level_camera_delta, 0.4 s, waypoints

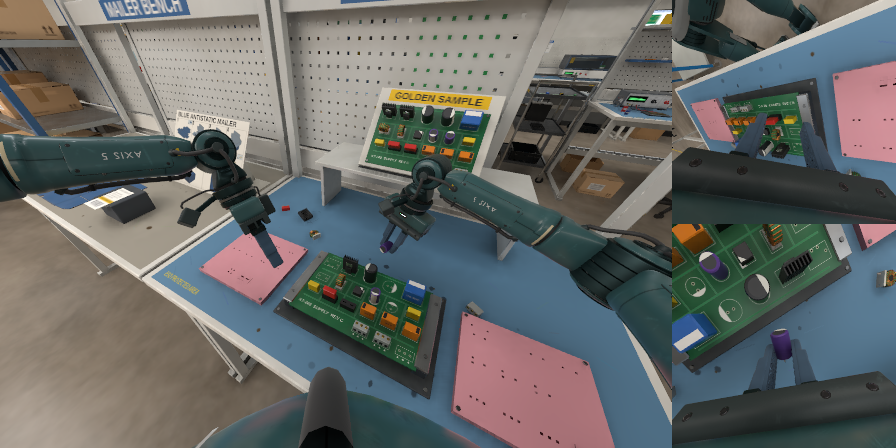R 136 398 411, -25 97 2, -67 -19 72, 20. L -125 325 303, 37 89 -27, -46 43 77, 46. Base. Camera 479, 0 63 78, 100 0 0

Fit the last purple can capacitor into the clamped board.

R453473432470573538480 L608481515450442498500 B500500500
